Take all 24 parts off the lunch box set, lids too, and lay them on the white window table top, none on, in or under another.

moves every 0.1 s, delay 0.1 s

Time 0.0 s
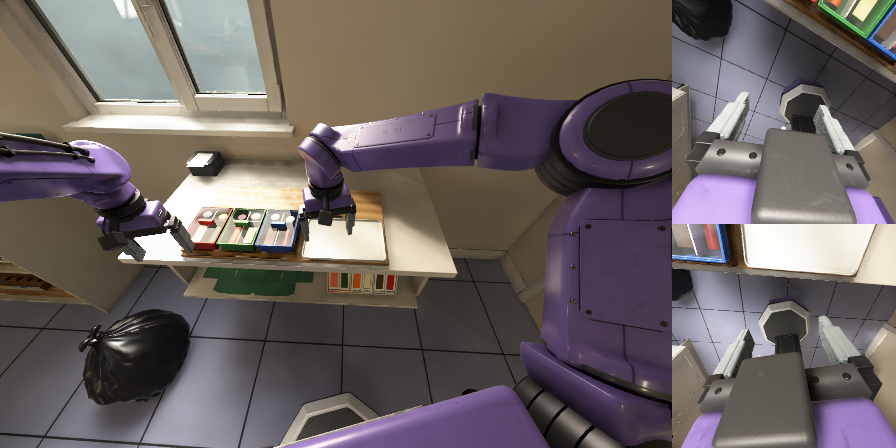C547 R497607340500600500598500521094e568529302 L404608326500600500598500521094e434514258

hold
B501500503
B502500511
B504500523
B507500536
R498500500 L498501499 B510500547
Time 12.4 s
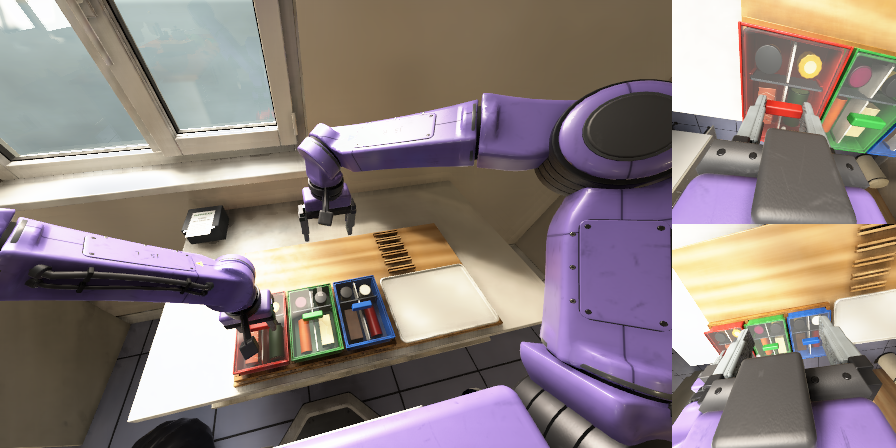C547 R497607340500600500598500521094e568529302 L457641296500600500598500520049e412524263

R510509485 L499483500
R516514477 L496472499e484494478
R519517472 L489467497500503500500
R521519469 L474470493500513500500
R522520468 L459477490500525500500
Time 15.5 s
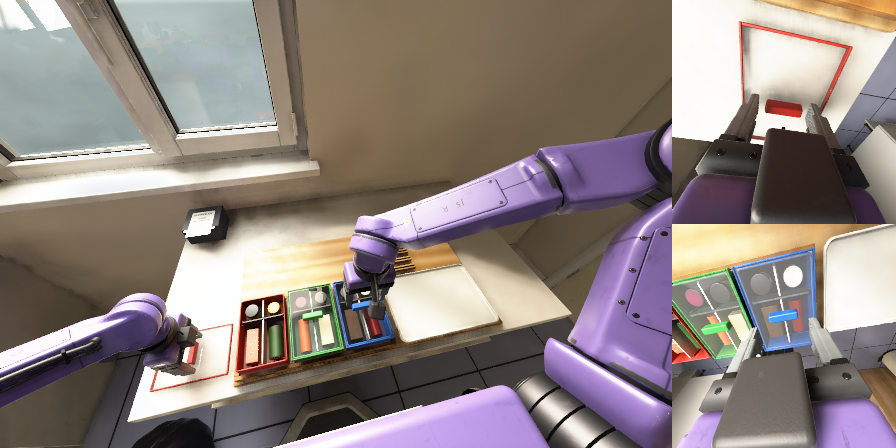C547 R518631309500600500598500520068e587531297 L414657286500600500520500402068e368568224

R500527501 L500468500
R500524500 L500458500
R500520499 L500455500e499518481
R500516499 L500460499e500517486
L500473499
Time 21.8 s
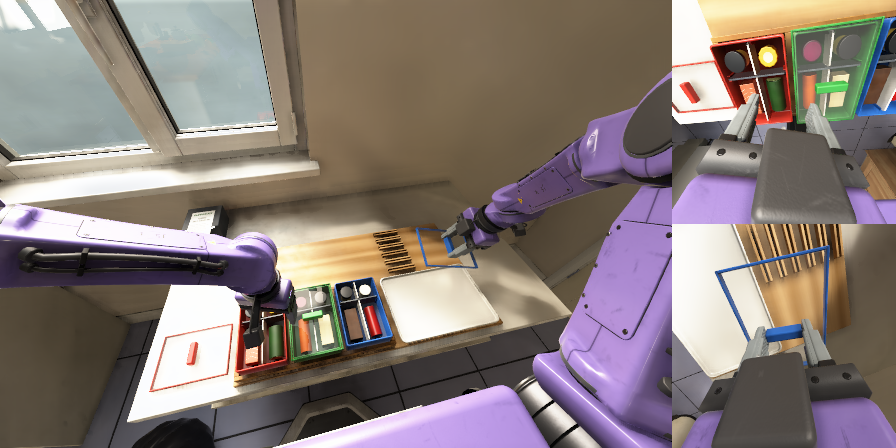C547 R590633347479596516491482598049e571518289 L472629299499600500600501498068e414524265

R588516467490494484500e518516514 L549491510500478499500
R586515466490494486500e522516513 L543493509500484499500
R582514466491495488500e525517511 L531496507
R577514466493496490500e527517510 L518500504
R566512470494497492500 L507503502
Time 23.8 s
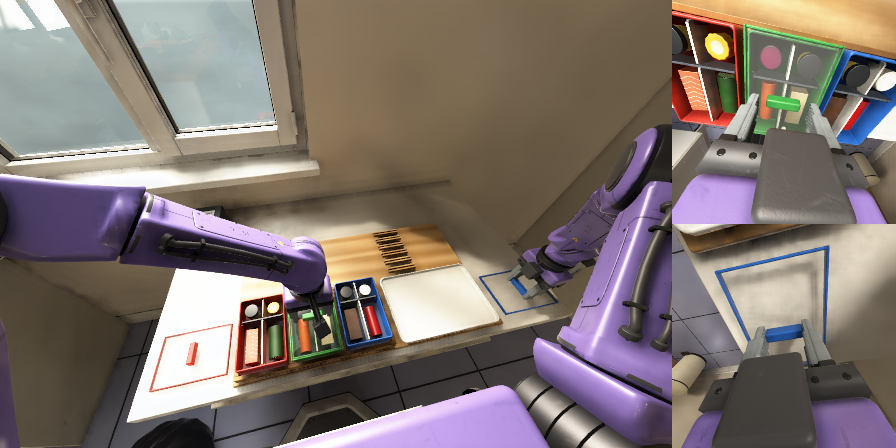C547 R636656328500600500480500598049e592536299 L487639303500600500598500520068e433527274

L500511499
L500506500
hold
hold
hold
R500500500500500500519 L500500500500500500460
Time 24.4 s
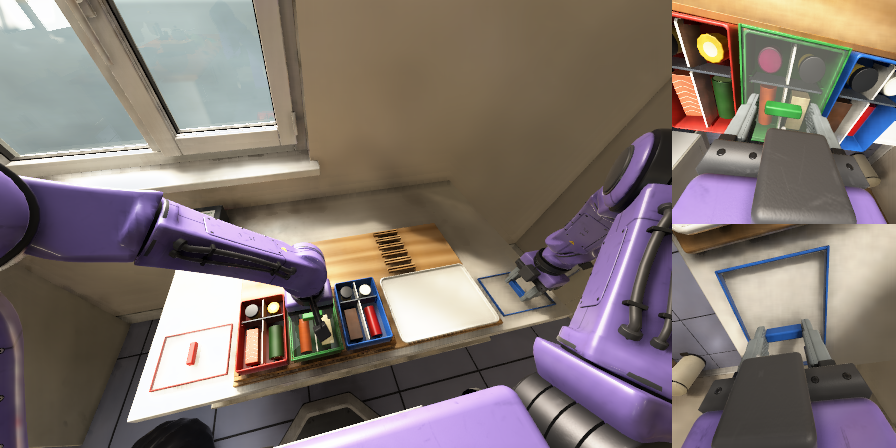C547 R636657328500600500480500598049e592536299 L487642303500600500598500520068e434528276

R500499500 L500500500500500500460
R500492500 L500500500500498500460
R500482500e491489497 L500500500500496500490
R500467500e485481493 L499500500500496500490
R500457500 L499500500500497500490
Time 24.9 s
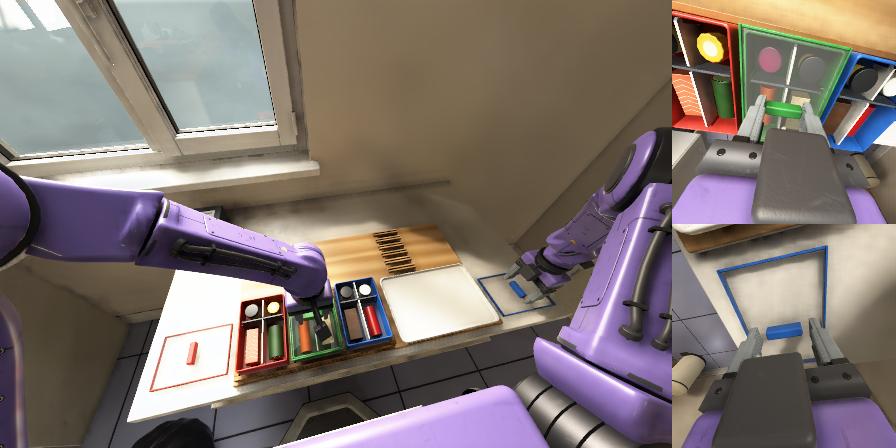C547 R636653328500600500480500598068e591534298 L487642303500600500598500522049e435528276

R500455500 L500498500500500500500
R500460500 L500497500500502500500
R500473499 L500496500
R500485499
R500494500
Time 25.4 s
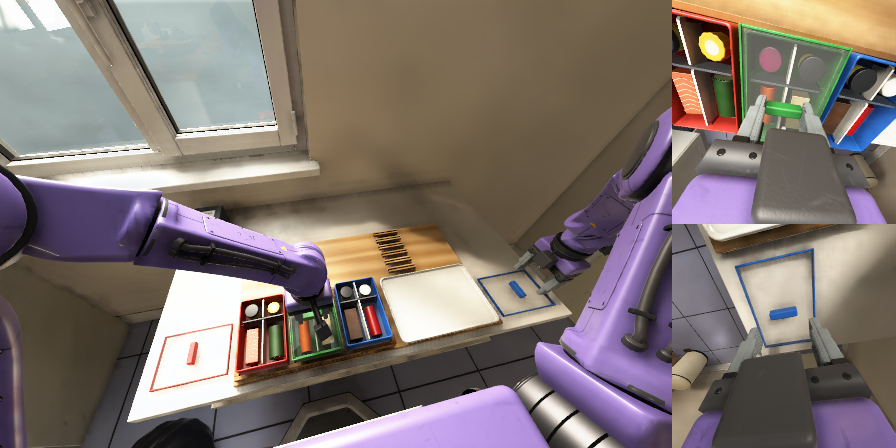C547 R636640328500600500480500598068e586527294 L488641303500600500598500520049e435527275

L500499500500501500500
hold
hold
R489499498500500500460 L500492500
R477499497500500500460 L499483500
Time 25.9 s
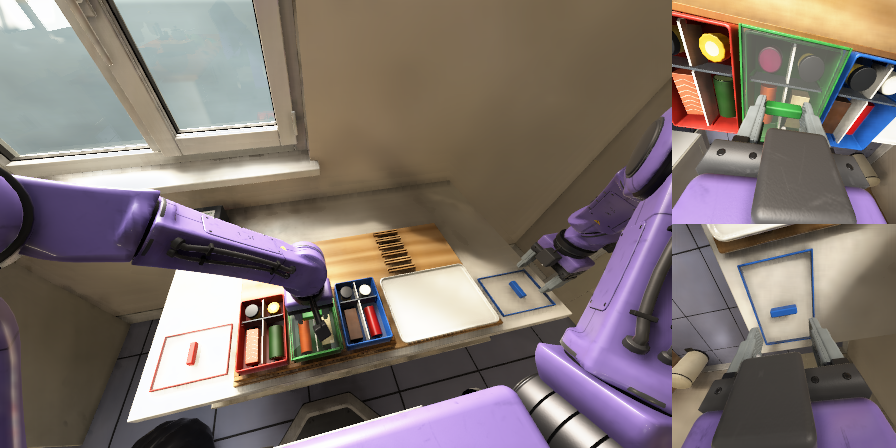C547 R636639328500600500480500598064e585526294 L487641303500600500598500520049e434527275

R458498495500500500472e472486497 L495474502e484492490
R442497494e462482495 L488471506500501500500
R427496492e453479492 L474475515500505500500
R417495492e448479487 L459482524500512500500
R412496491e445480483 L444492533500520500500
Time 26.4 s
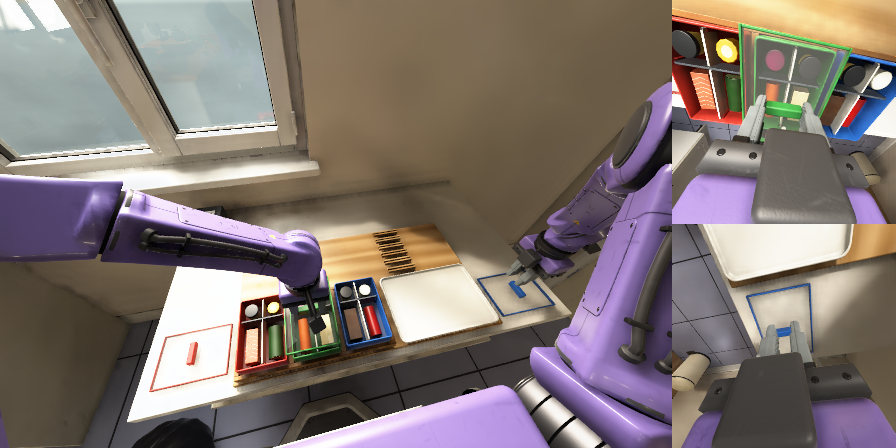C547 R618638327500600500480500598020e571520292 L483632305500600500599500517049e425525272

R411496490e443483480 L434500539500528500500
R410496489e443486477 L427506543500535501500
R410495489e443488474 L425509544500540501500
R410496489e444491471 L424511544500544501500
R410496489e446494468 L423511545500547501500
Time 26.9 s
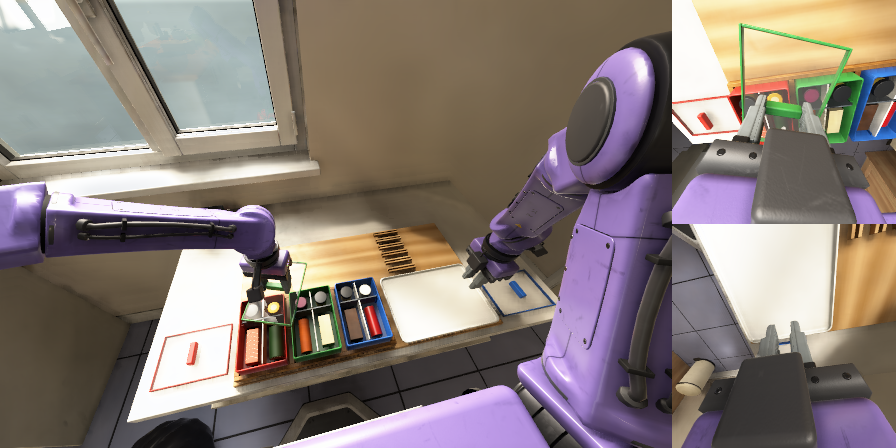C547 R585637323501600500480500598020e550514283 L459632320500600500597499477049e403537271

R410496489e456495466 L423511545501548501500
R410496489e471493467 L423511545501548500500
R410496490e485492470 L423512545501547500500
R410496490500499502500e494493476 L424512545501546501500
R414496491e498495482 L424515545501543501500
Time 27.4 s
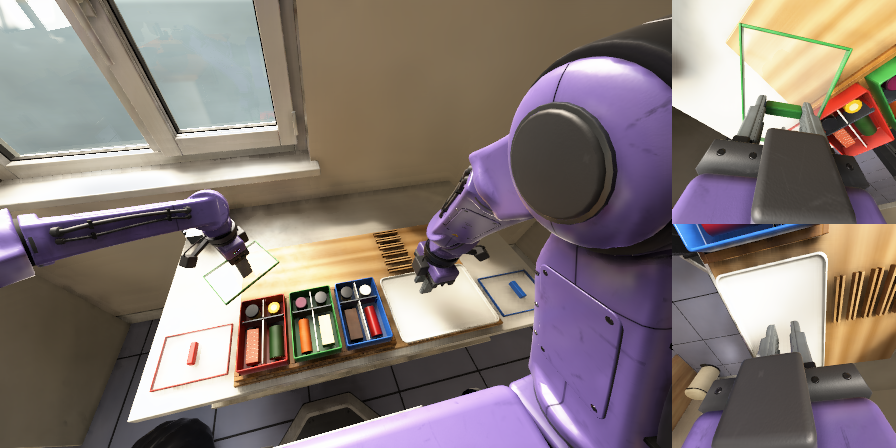C547 R551635319502600500480501598020e537512271 L431637337501600500566499425049e391553270

R420495492e499497489 L426518544501540501500
R433496494e500498495 L431525541501533501500
R448497495e502499500 L440531536501526500500
R467499497e504500504 L457537527501517501500
R482502499e506500507 L473539517
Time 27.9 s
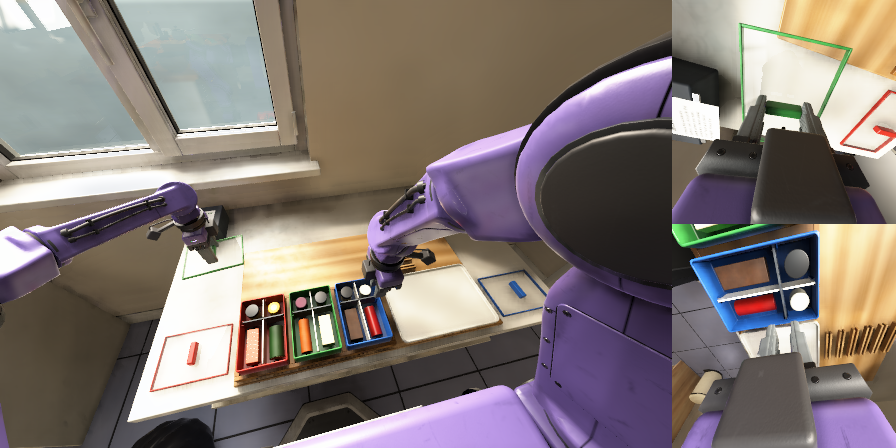C547 R525634316501600500480500598020e536512268 L404645353501600499526499403049e391567275

R493503500e507501509 L488535509
R498504500e507501509 L496528504
Re505500507 L499518502
hold
hold
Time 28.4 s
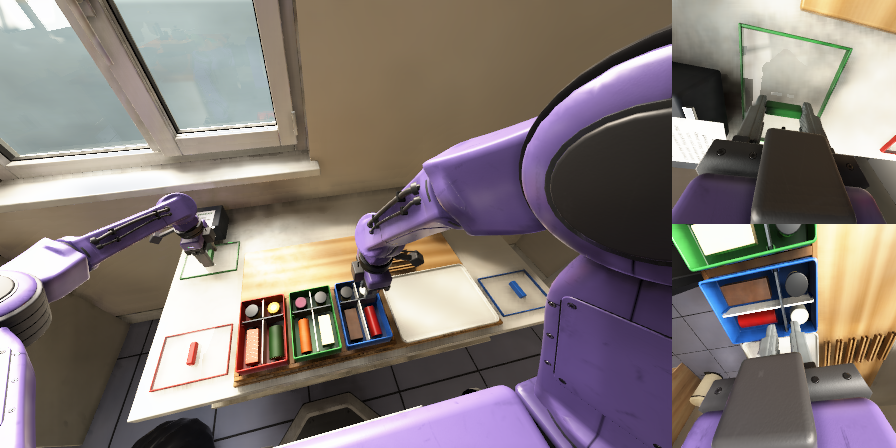C547 R522635316500600500480500598020e538512271 L399657356500600500520500402049e393573277

R500500500
hold
hold
R500509500e501504509 L501500500500500500519
R499518499e501507517 L500498500
R499525499e499511523 L500491500
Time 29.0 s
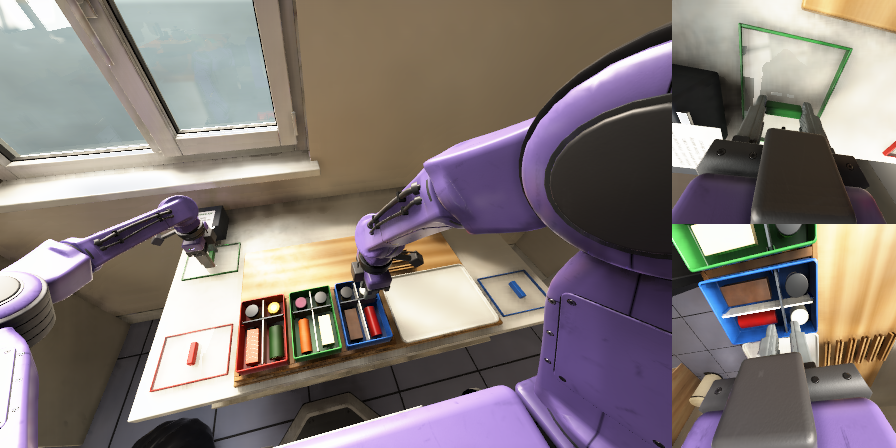C547 R522637316500600500480500598020e538512273 L399657356500600500520500402068e393573277

R499526499 L500482500
R500523500 L500468500
R500519499 L501458499
L500455499
R500507499 L500460499
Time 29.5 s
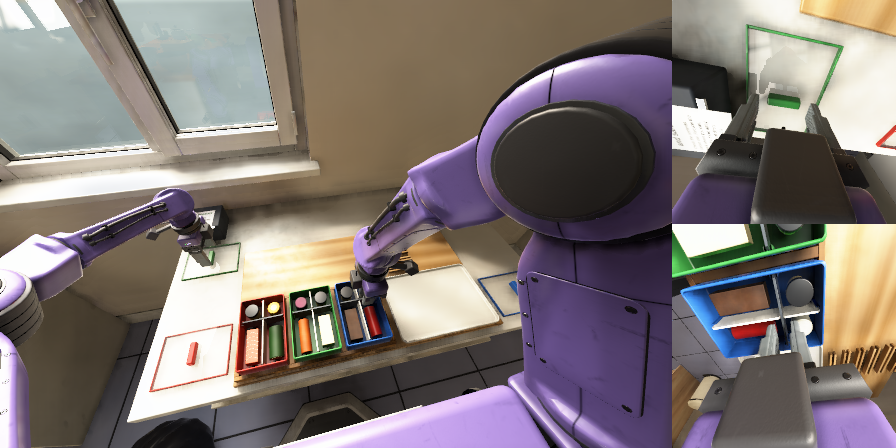C547 R522645316500600500480500598020e537516280 L399648356500600500520501402068e392567275

L500472500
R500501500
hold
hold
hold
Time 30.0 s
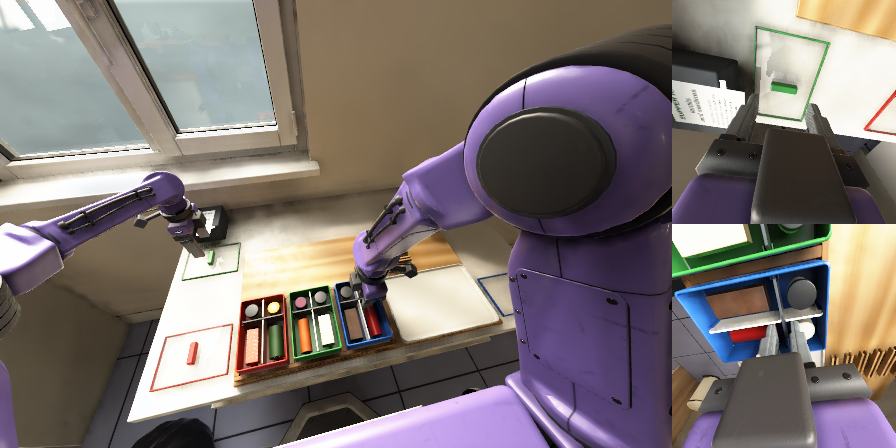C547 R522646316500600500479500598020e536517280 L399639356500600500520500402068e391564274

R500500500500500500480 L510499494500500500460
L519499489500500500460
L529498483500500500460
R501499500 L535497480500500500487e493490490
R501495500 L538497477e493491490
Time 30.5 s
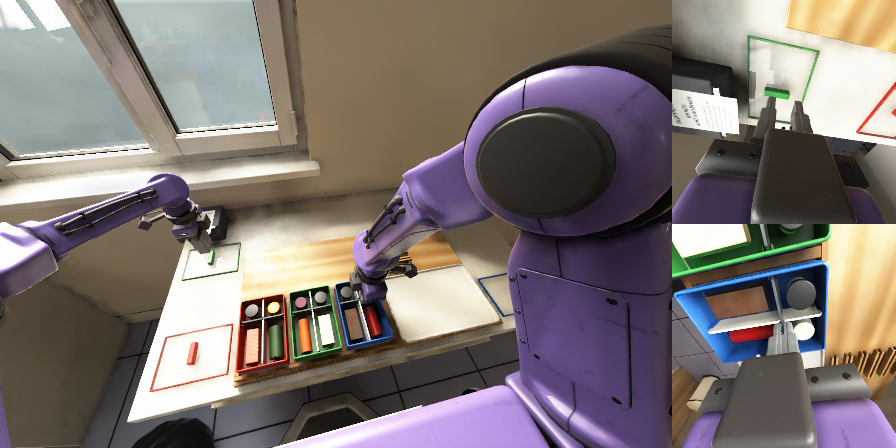C547 R522646316500600500479500598002e536517281 L406639352499600500520500402020e390562272

R501489500 L540497477
R500481500 L540498476
R500473500 L540497476
R501465501 L540497476
R505460505 L541497476
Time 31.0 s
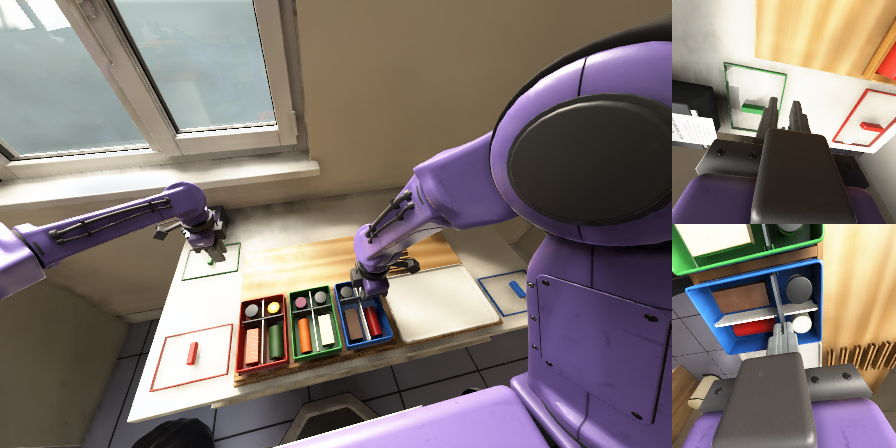C547 R522639316500600500480500598002e539513275 L421638343499600501520501402020e389557270

R516464516501500500500 L541497476
R528473531503500500500 L541498476e503492500
R542486547507500501500 L540497477
R552497559511500502500 L540498477
R559504567514500503500 L540498477
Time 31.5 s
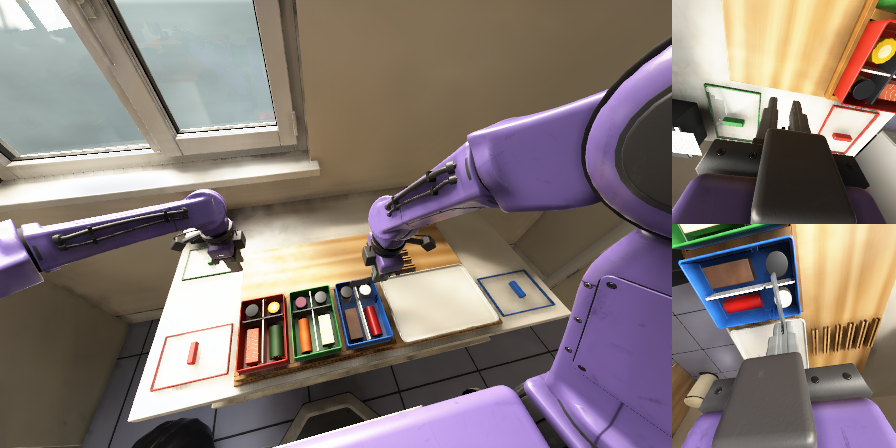C547 R534630330498600507479493598002e548510274 L438637333499600500520501402020e390554270

R563507570517500503500 L541497476
R564508571519501503500 L541497476
R565509572521501503500 L541497476
R565509572522501503500 L540497476e513492507
R565509573522500503500 L540497477
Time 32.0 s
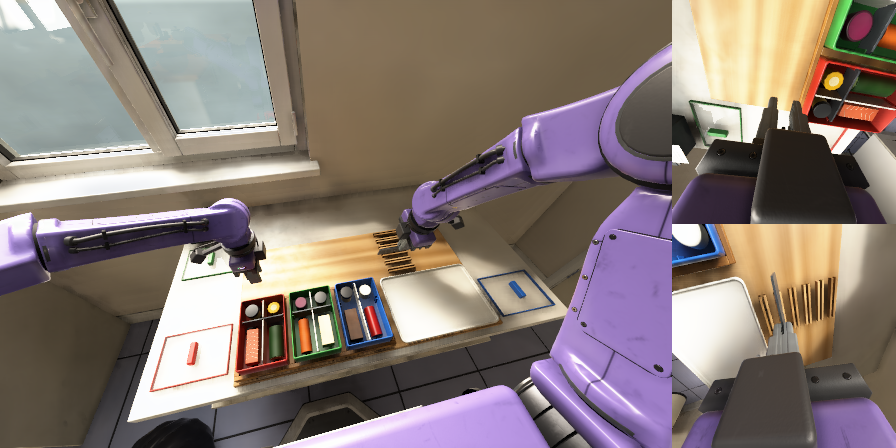C547 R555632354493596527481472594002e565515286 L451636326499600501520501402020e395549272

R565508572523500503500 L540497476
R565508572523501504500 L540497477
R565508572522501504500 L540497476
R565508572521501504500 L540497476
R564510571520501503500 L540498476e522492511
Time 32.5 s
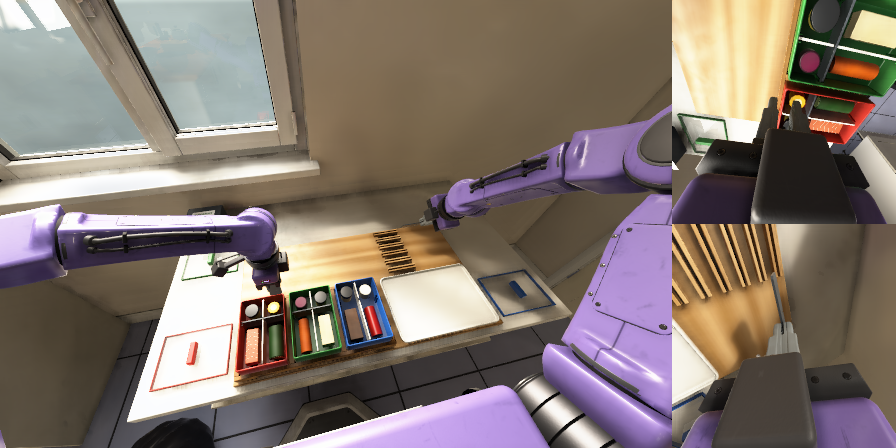C547 R580636384488583554483444581002e590529294 L468634316499600501520501402020e402545275

R563514570519501503500 L540498477499501499500
R561521565516501502500 L537498478
R557528558513501502500 L532498481
R546535543510501501500e525572511 L522500486
R534538527 L512503493
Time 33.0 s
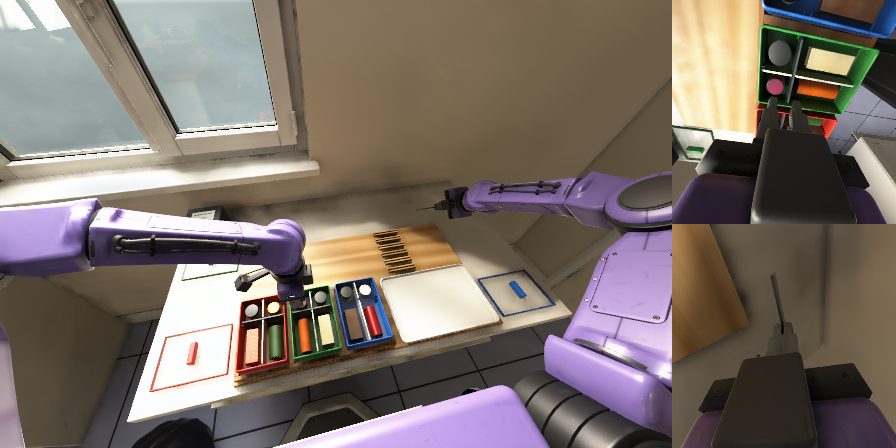C547 R598644406485573567485432571002e607556300 L480634309500600500520500402020e410542279

R520535513 L505504497
R509529505 L501504499
R503518502501501500500 L500503499
R501510501
R500504500
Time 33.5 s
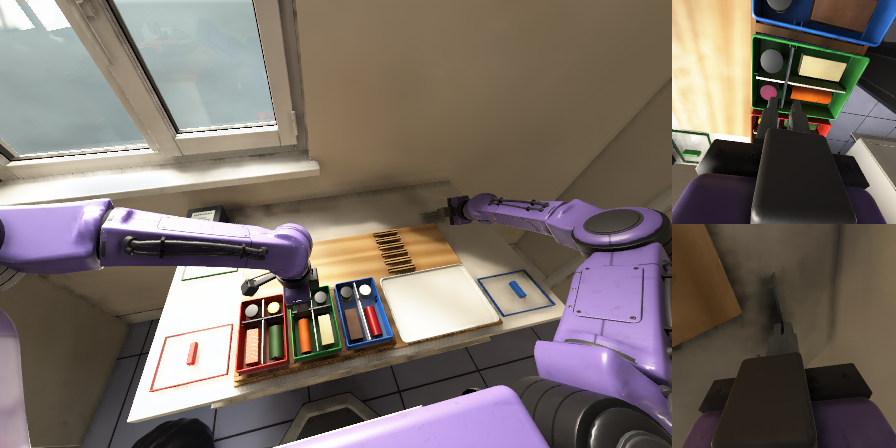C547 R604654409486571569486429569002e609568301 L481635308500600500519500402020e412543280

hold
hold
hold
R500500500500500500518 L500509500500499500500
R500499499 L500518499
R501495495 L500525499e504512509
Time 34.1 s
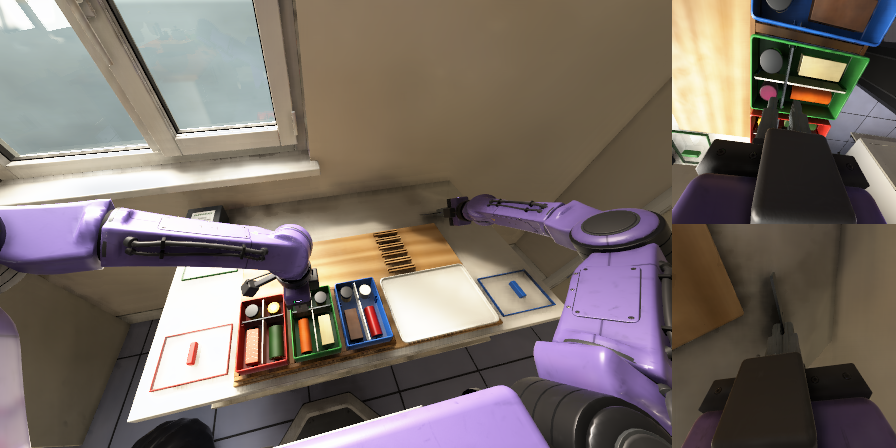C547 R604655409486571569486429569020e609569302 L481636308500600500520500402020e412543280

R502490490 L500526499500499500500e503514509
R504481483 L500523500
R504473478 L500519499
R505466475 L500513499
R505463474 L500507499
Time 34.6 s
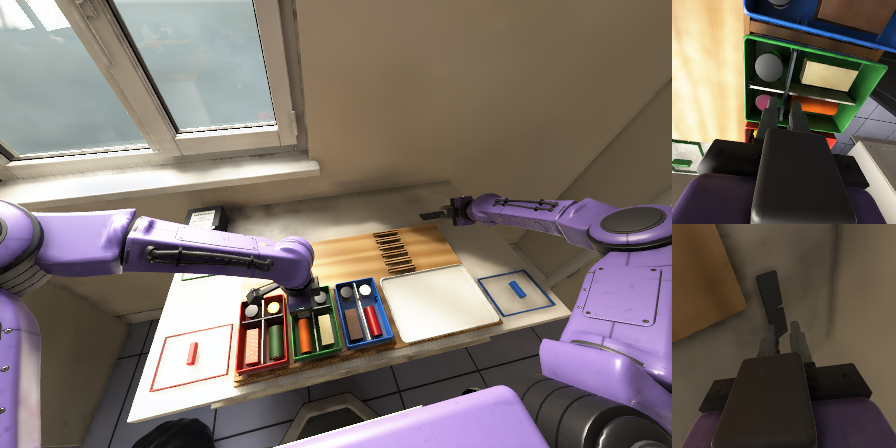C547 R605649404486571569486429569020e612560296 L481645308500600499521499402020e413548283

R505465478
R504470483
R502480489
hold
hold
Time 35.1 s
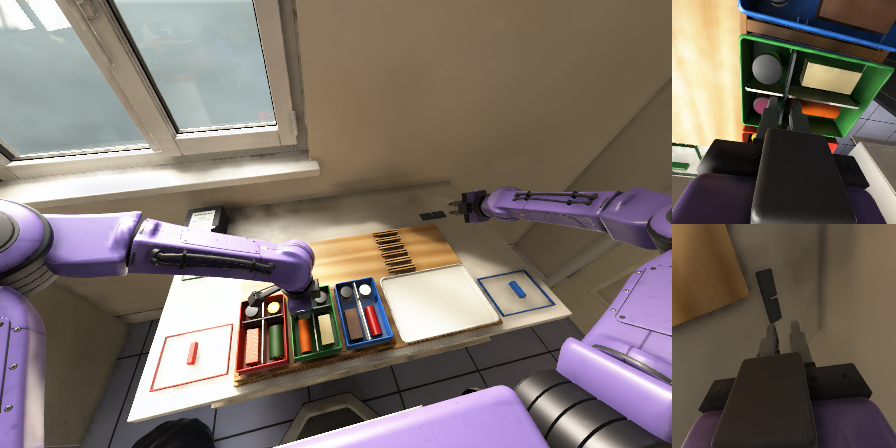C547 R606637397486570570486429569020e614551290 L481646308500600500521500402020e414548284

hold
hold
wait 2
Re503503498
Re506506496
Re508509495
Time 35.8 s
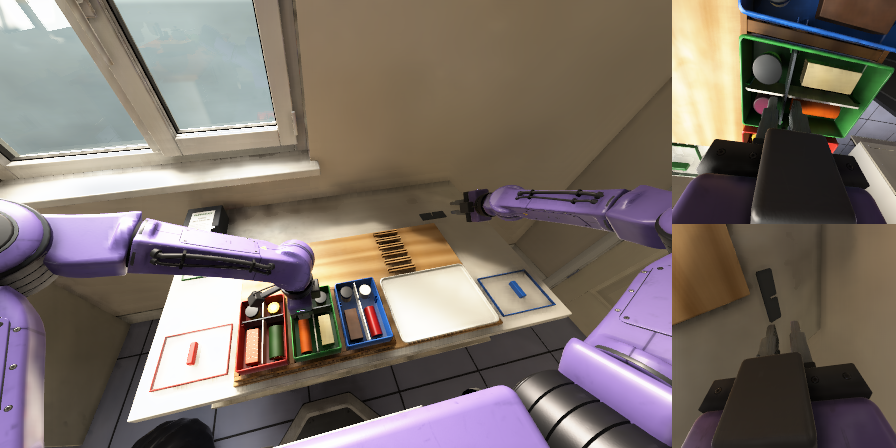C547 R606637397486571569486429569020e615551289 L481646308500600500521500402020e414548283

Re509510494
Re510512493
Re511514493
Re512516492
R500500500e513519491
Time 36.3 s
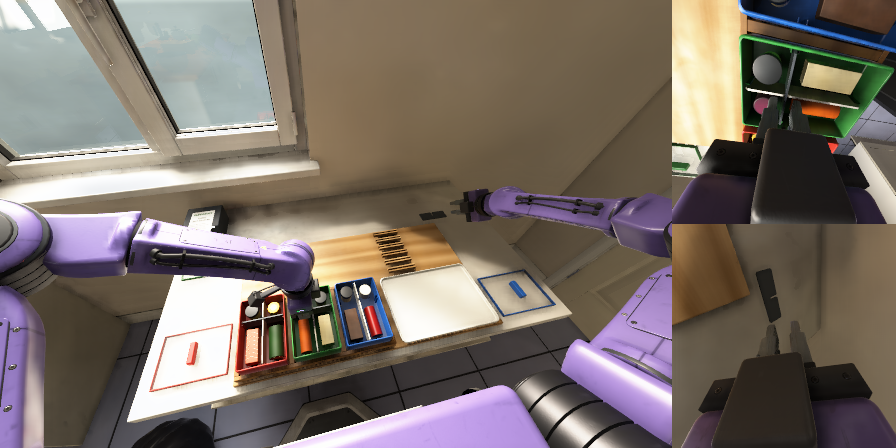C547 R606637397486571569486429569020e618555287 L481646308500600500521500402020e413548283

R500500500e514522489
Re514525489
Re514528488
Re513529488
R498500496500501500500e511524488 L500500500500500500480
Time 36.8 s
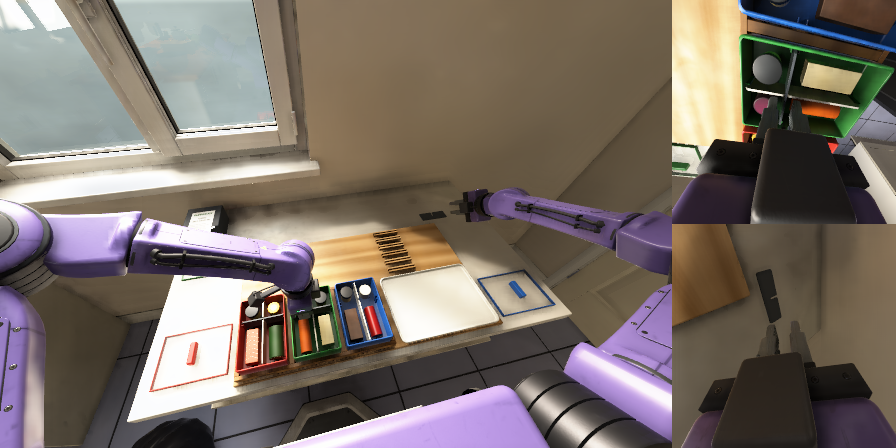C547 R606637397486571569486429569020e623565283 L481646308500600500521500402020e413548283

R491500488498503501500e511519484
R480499477497507502500
R467499466494511504500
R457498457492516505500 L499498499
R451497452491520507500 L499494499
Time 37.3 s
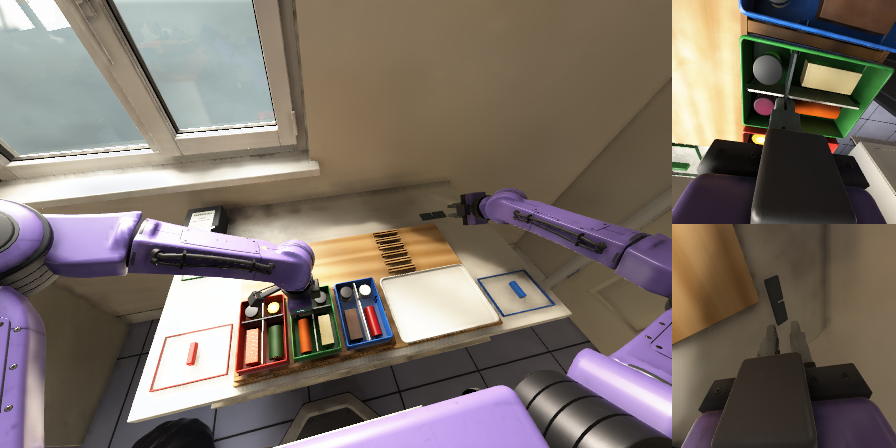C547 R598637388490574566494433574020e628571275 L481646308500600500521499402002e413548283

R449497448489524507500 L499487500
R448497447488527508500 L500480500
R448497445487529509500 L500473501
R448498445485530509500 L500465501e494485489
R448499443484531510500 L499463508501500500500e494486489
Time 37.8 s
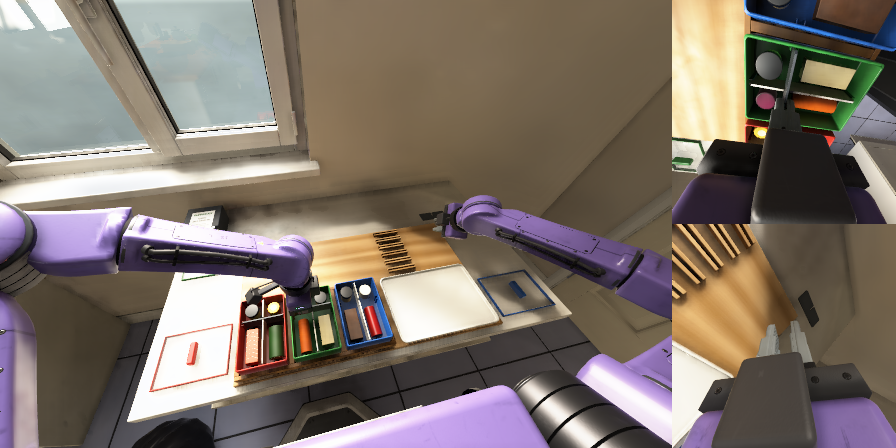C547 R581636371501582558524444579020e629572274 L481640308500600500521500402002e412544281

R447500443483531510500 L498466521502500501500e497491493
R447500442483532510500 L495477539505500501500e502497499
R446500442483533510500 L494489559510500502500e508504506
R446500442482533510500e463449531 L492499575516500503500e513508511
R446500441482532511500 L490506586522500505500e517512514
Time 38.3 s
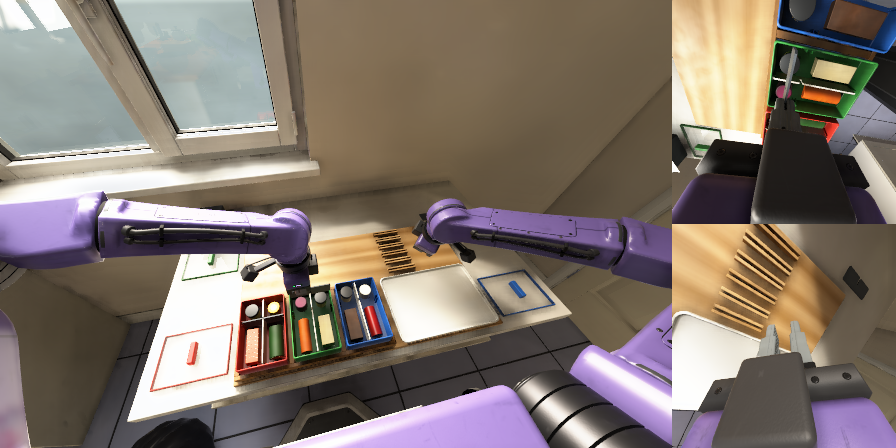C547 R561635350509592538562465570020e619554285 L480630320499600505521505402002e413543281

R445500441483531511500 L489509592526500506500e520514516
R445499440483530510500 L489511594529501506500e522516516
R444498441484529509500 L489511595531501506500e524518517
R444498441485527509500 L489511595531501506500e525522517
R444498443486525508500 L489512594531501506500e528527518
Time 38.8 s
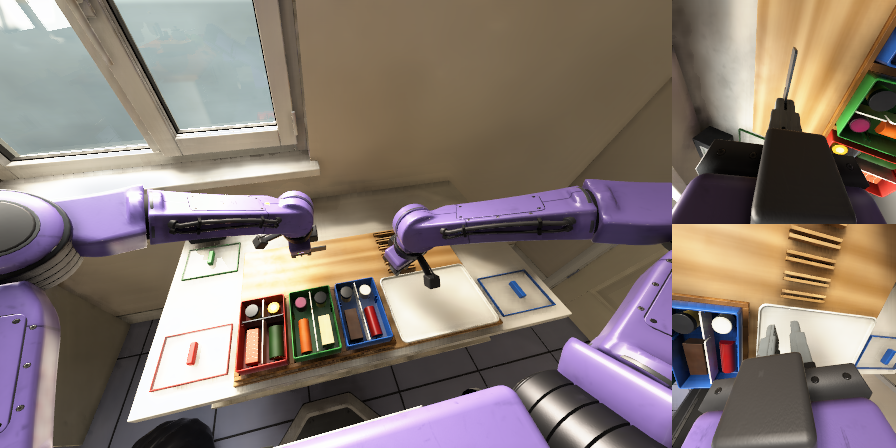C547 R541635329507598516588486545020e604541293 L476634354492593537519538409002e421549287

R445498444488522508500 L490515593529501506500e531535519
R449498448490518507500 L491520587526501505500e532543519
R457498456492513505500 L493527577521501504500
R468500467 L494533561516501503500
R480503480496504502500 L496537541
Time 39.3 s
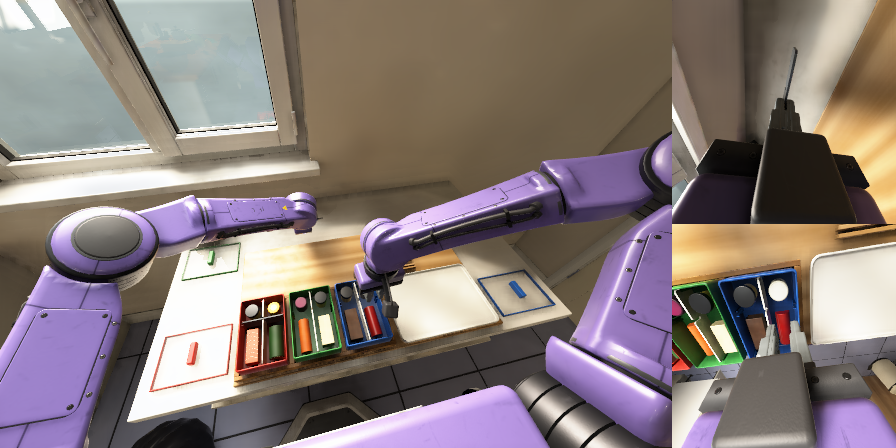C547 R522634310501600502597498523020e590534298 L472641387486575564515566426002e434565294

R490504489 L498537523
R496505495 L500532510
R499504498 L501525504
hold
hold
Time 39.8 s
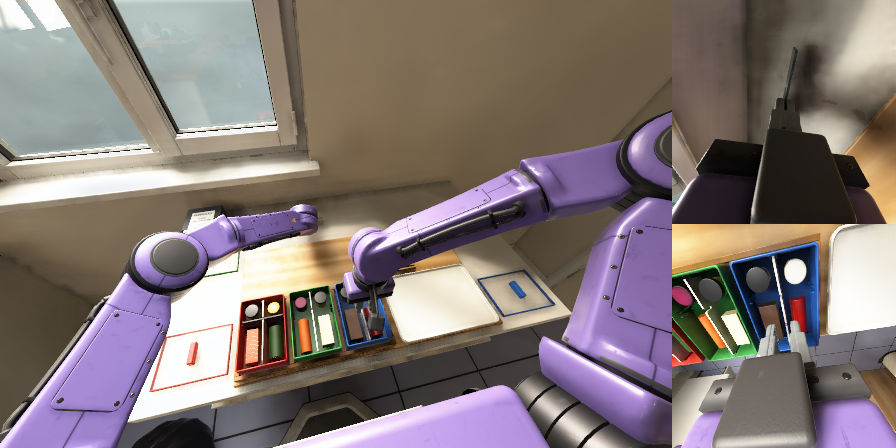C547 R518635306500600500598500520020e588533299 L471653395486571569514571431002e439576295

hold
hold
hold
R501509500 L500500500500500500518
R501519500 L500499499
R501527500 L501495496
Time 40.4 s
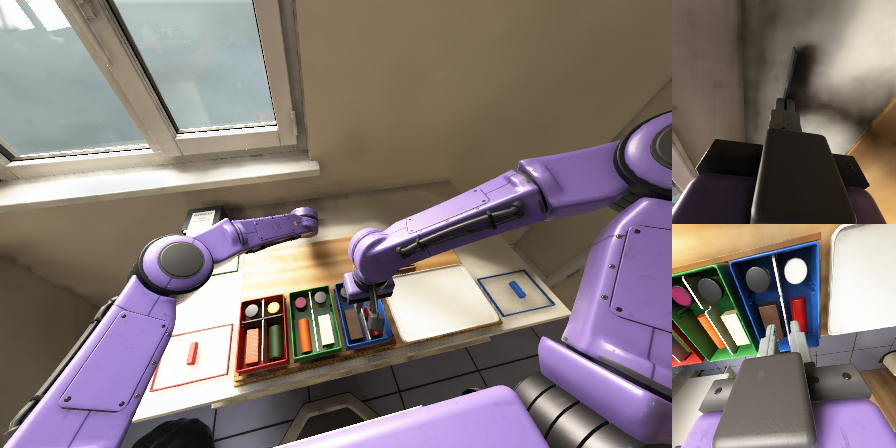C547 R518636306500600500598500520020e587534300 L472654395486571569514571431020e440576295

R501528500e489512513 L502489491e491487499
R501525500e491512512 L503481484e487477498
R500520499e493510510 L504474478e484470497
R500513499 L505466475e484463495
R500508499 L505463474e485462493
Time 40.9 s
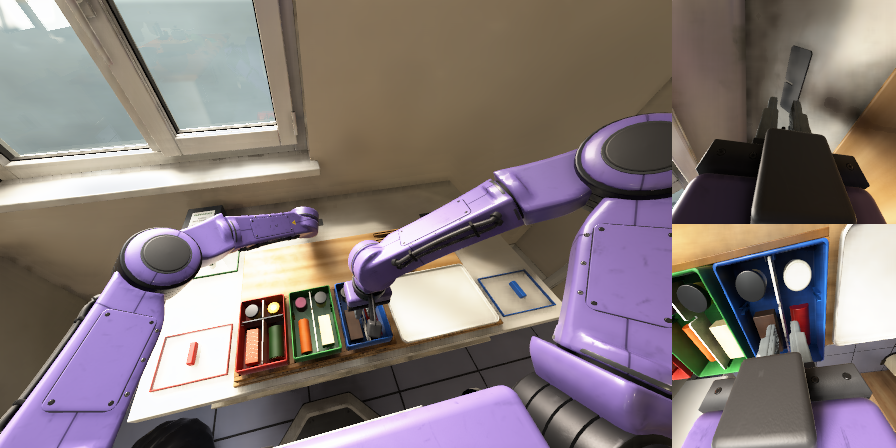C547 R519646306500600500598500520020e583538305 L473649391486571569514571431020e435568294

R500503500 L505464478e487466492
L504471483
L502480489
hold
hold
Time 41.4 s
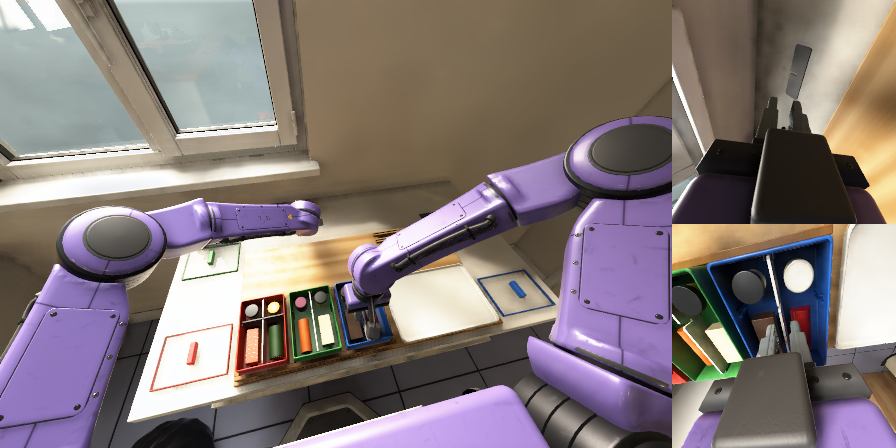C547 R519647306500600500598500520020e583538305 L474637384486570569514571431020e431558292

hold
hold
hold
R500500500500500500480 L499499489498500500500
L496499477496500499500
L494499465493500498500
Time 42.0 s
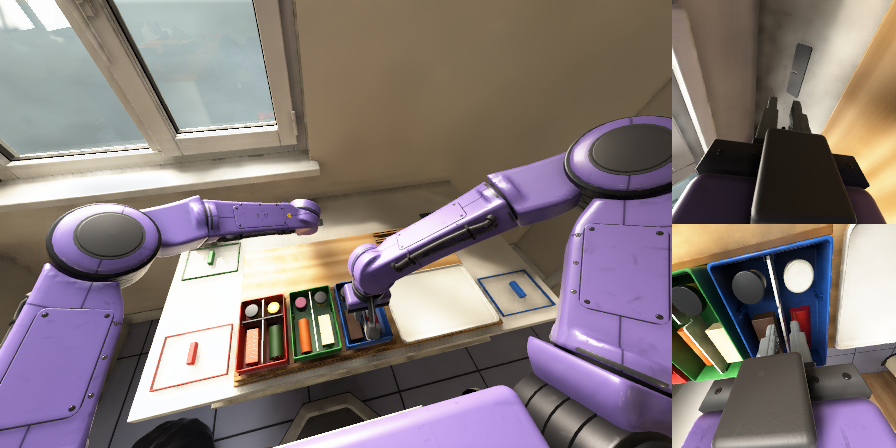C547 R519647306500600500598500520002e583538305 L474637381486572568514570430020e430556291

R500499500 L492499457490500498500e477481489
R500495500 L492499453488500498500e475481488
R500490500 L491499451486500498500e474483487
R500481500 L492499450485500497500
R500473500 L491499449484500497500
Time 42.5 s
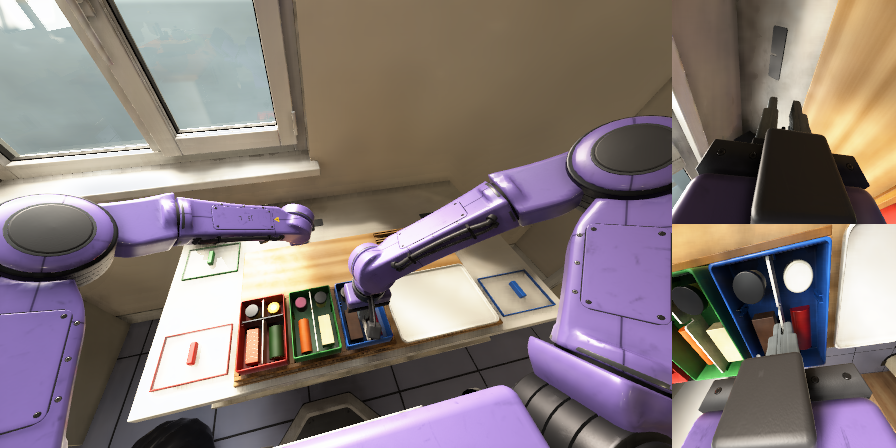C547 R519646306500600500598500520002e584537304 L471636366488580559516560422020e422549287

R500464502 L492499448483500496500
R502460507e518488481 L492499448482500496500e475490485
R506464522502497499500e519495486 L492499448481500496500e475493485
R511474540503493497500e517502492 L492499448481500497500e476495486
R516486561507486495500e511509501 L492499448481500497500
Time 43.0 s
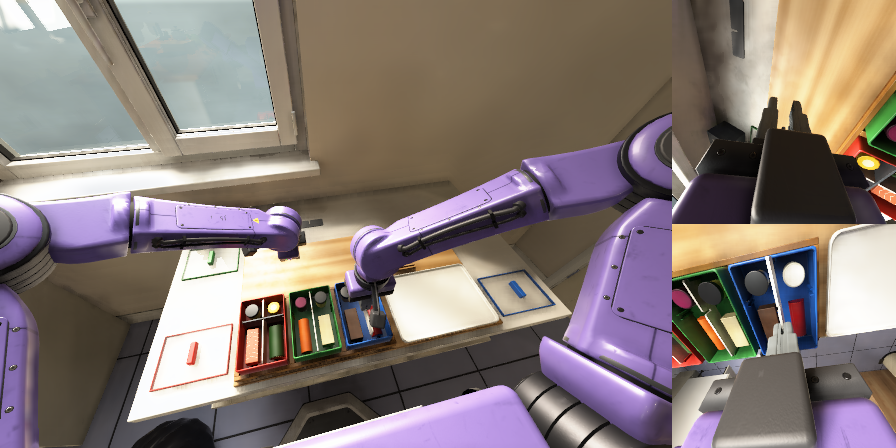C547 R520633310500600501598500522002e591534298 L468636347492591541518541411020e412544281

R521496577510480493500e506514507 L492499448481500497500
R524503587514474491500e503517512 L492498448482500496500
R525507592516469490500e502520514 L492498448482500496500
R526508594518465488500e502522515 L492497448483500497500
R526508595520462487500e503524514 L492498448484500497500
